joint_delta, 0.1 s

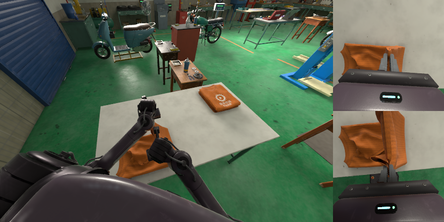R joints 6 -2 -57 111 -25 -101 45, 315 133 232, 28 15 -95, 60 -80 5, 4. L joints 5 21 -19 114 40 -102 19, 484 263 232, 28 15 -95, 60 -80 5, 6. Torso joints 893. Base. Head 20 49. Camera 126 31 802, 62 23 -75, 34 -94 0

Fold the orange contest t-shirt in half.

R497501506502499502495496 L505500495495499500504498 B472536500 E500500
